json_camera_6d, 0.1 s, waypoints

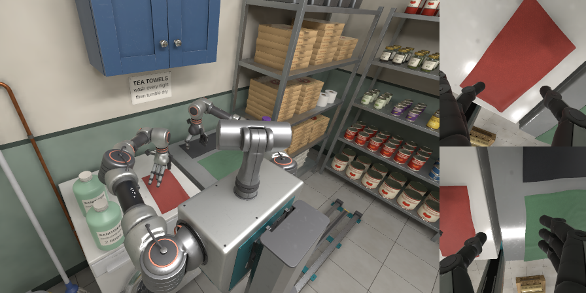R -141 -11 1330, -8 82 57, 76 -32 57, 85, tips 0 -52 145, 23 50 146, 0 50 146, -23 50 146. L -295 143 1198, -8 82 56, 30 -52 80, 90, tips 0 54 145, 23 -101 130, 0 -53 147, -23 -101 130. Base. Camera 932, 8 -82 -56
{"right": {"position": [-0.141, -0.011, 1.330], "rotation": [-0.649, -0.476, 0.593, 0.756, -0.320, 0.571], "gripper": 0.085, "thumb": [0.000, -0.052, 0.145], "index": [0.023, 0.050, 0.146], "middle": [0.000, 0.050, 0.146], "ring": [-0.023, 0.050, 0.146]}, "left": {"position": [-0.295, 0.143, 1.198], "rotation": [-0.951, -0.231, 0.207, 0.300, -0.519, 0.800], "gripper": 0.090, "thumb": [0.000, 0.054, 0.145], "index": [0.023, -0.101, 0.130], "middle": [0.000, -0.053, 0.147], "ring": [-0.023, -0.101, 0.130]}, "base": [0.000, 0.000, 0.000]}

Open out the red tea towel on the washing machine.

{"right": {"position": [-0.142, 0.000, 1.338], "rotation": [-0.644, -0.482, 0.594, 0.761, -0.321, 0.564], "gripper": 0.085, "thumb": [0.000, -0.053, 0.145], "index": [0.023, 0.051, 0.146], "middle": [0.000, 0.051, 0.146], "ring": [-0.023, 0.051, 0.146]}, "left": {"position": [-0.296, 0.153, 1.204], "rotation": [-0.951, -0.231, 0.207, 0.300, -0.519, 0.800], "gripper": 0.090, "thumb": [0.000, 0.054, 0.145], "index": [0.023, -0.103, 0.129], "middle": [0.000, -0.053, 0.147], "ring": [-0.023, -0.103, 0.129]}, "base": [-0.001, 0.000, 0.000]}
